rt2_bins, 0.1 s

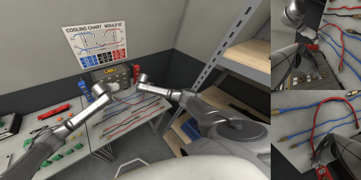R 767 -303 79, 77 -48 -42, -9 57 -82, 0, tips 18 41 123, 19 62 124, 7 49 67, -11 47 60. L 694 -25 147, 63 12 -77, -19 98 0, 0, tips 19 -45 121, 20 -55 122, 7 -49 68, -12 -47 60. Base. Camera 133 -27 711, 65 -22 -73, -32 -95 0

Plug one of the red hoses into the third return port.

0 130 129 128 129 125 129 255 128 128 128 128 128 128 128 128 128 128 128 128 128 128 128 128 128 128 255 128 128 128 128 128 128 128 128 128 128 128 128 128 128 128
